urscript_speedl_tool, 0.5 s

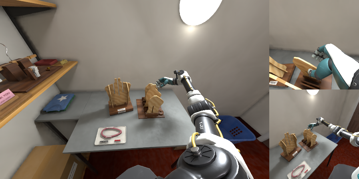R 219 465 674, -79 61 -7, -8 0 100, 40, tips 14 20 124, 21 74 125, 4 74 125, -13 75 121, -27 76 109. Base. Head -33 36. Camera 696, 1 61 79, 100 -1 0

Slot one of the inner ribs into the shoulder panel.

speedl(in_tool([0.002, -0.008, 0.038, -0.02, -0.01, 0.02]), a=5)
rq_move(181)
set_thumb([0.001, 0.014, 0.000])
set_index([0.000, -0.016, 0.000])
set_middle([0.000, -0.014, 0.000])
set_ring([0.000, -0.018, 0.000])
set_little([0.000, -0.014, 0.000])
set_base([0.000, 0.000, 0.000])
set_head([0.00, 0.00])
